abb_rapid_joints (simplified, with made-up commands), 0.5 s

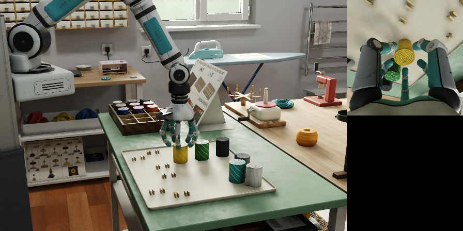R joints 38 45 106 0 29 -84, 461 -312 879, 0 0 -100, 70 71 0, 62, tips 0 -39 147, 37 -12 147, 23 32 147, -23 32 147, -38 -12 147. Torso joints 780. Base. Camera -382 -1441 1396, 56 78 -28, 81 -59 -1
MoveAbsJ [38.0,45.3,106.0,0.1,28.5,-83.5], v10, fine, tool0;
g_MoveTo 62.5;
Set_thumb [0.0,-39.0,146.8];
Set_index [36.8,-11.7,147.1];
Set_middle [23.3,31.7,147.0];
Set_ring [-23.0,32.0,146.6];
Set_little [-37.6,-12.0,146.9];
Set_torso [780.0];
Set_base [0.0,0.0,0.0];

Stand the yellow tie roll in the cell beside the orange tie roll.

MoveAbsJ [38.0,46.4,105.6,0.1,27.7,-83.6], v20, fine, tool0;
Set_thumb [0.0,-39.1,146.8];
Set_index [37.0,-11.7,147.0];
Set_middle [23.4,31.7,146.9];
Set_ring [-22.8,31.9,147.3];
Set_little [-37.7,-12.0,146.8];
Set_base [-0.1,0.1,0.0];
